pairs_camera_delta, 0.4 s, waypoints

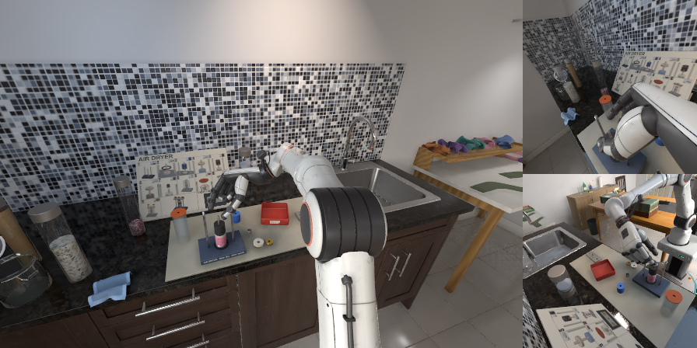R -143 119 727, -48 86 -16, -75 -30 59, 28, tips 22 32 176, 22 101 178, 9 62 105, -14 57 94, -30 55 84. Camera 618, 0 -89 -46

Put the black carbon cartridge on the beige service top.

position x=+1 y=+56 z=+30 rotation rx=+0.1 ry=+0.3 rz=+0.2 grip=+1 thumb thumb_x=+0 thumb_y=+0 thumb_z=+0 index index_x=+0 index_y=+0 index_z=+0 middle middle_x=+0 middle_y=+0 middle_z=-1 ring ring_x=+0 ring_y=+0 ring_z=+0 little little_x=+0 little_y=+0 little_z=-1
